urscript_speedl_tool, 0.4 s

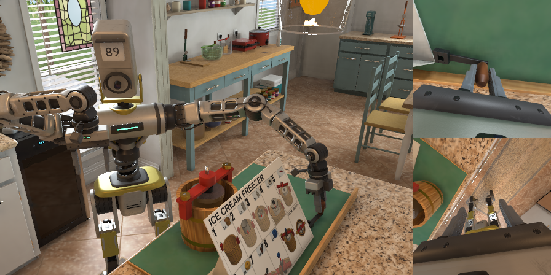R -327 503 903, 0 100 0, -97 0 -24, 69. L 412 764 1080, 16 98 -14, 67 0 74, 25. Base. Camera 824, 0 41 91, 100 0 0

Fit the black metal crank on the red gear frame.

speedl(in_tool([0.000, 0.000, 0.000, 0.00, 0.00, 0.00]), a=5) # right
rq_move(95) # right
speedl(in_tool([0.004, 0.016, -0.040, 0.00, 0.00, 0.00]), a=5) # left
rq_move(255) # left
set_base([0.000, 0.000, 0.000])
